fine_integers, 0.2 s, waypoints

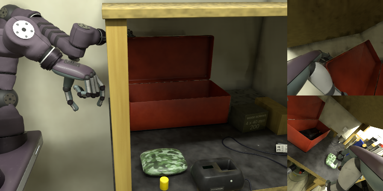R 439 -151 207, 14 1 -99, 99 0 14, 33, tips 15 8 139, 15 76 141, 7 35 80, -9 33 70, -22 32 62. L 608 248 282, 60 33 -73, -44 -63 -64, 90, tips 15 11 140, 21 -95 141, 4 -94 141, -12 -95 136, -27 -98 121. Camera 503 -799 493, 15 91 -38, 99 -16 0
43862,-15094,20717,21473,21535,1585,3262,1507,785,13944,1498,7603,14052,687,3492,7982,-876,3260,6980,-2222,3173,6235,60789,24799,28248,-23321,8818,-6497,9014,1500,1069,13960,2130,-9461,14052,411,-9428,14053,-1247,-9546,13596,-2734,-9759,12084

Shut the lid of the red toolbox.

43861,-15101,20717,21471,21536,1593,3306,1510,769,13943,1511,7672,14069,686,3492,7991,-878,3290,6942,-2223,3202,6196,60786,24752,28241,-23332,8822,-6492,8997,1509,1114,13952,2096,-9374,14068,409,-9378,14052,-1251,-9513,13598,-2730,-9754,12084
